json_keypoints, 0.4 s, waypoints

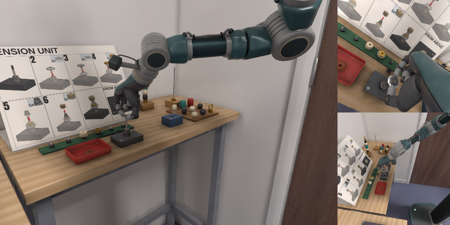R 487 -198 923, 0 4 -100, 98 -20 -1, 12, tips 17 27 106, 18 64 107, 6 43 68, -10 41 60, -21 41 55. Base. Camera 26 254 1154, 54 -78 -31, -82 -57 2
{"arm": {"points": [487.5, -202.5, 1042.8, 471.8, -194.4, 923.0, 503.1, -200.7, 922.8], "thumb": [17.3, 27.0, 106.4], "index": [17.6, 64.5, 107.4], "middle": [6.5, 43.4, 67.9], "ring": [-9.6, 40.9, 60.4], "little": [-21.4, 40.6, 54.7]}, "base": [0.0, 0.0, 0.000]}

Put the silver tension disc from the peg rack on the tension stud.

{"arm": {"points": [485.5, -203.8, 1037.8, 472.6, -195.2, 917.9, 501.2, -200.9, 918.0], "thumb": [17.1, 28.3, 105.4], "index": [17.5, 61.1, 106.1], "middle": [6.5, 43.4, 68.5], "ring": [-9.8, 40.2, 60.6], "little": [-21.0, 40.4, 54.9]}, "base": [-0.5, -0.3, 0.000]}
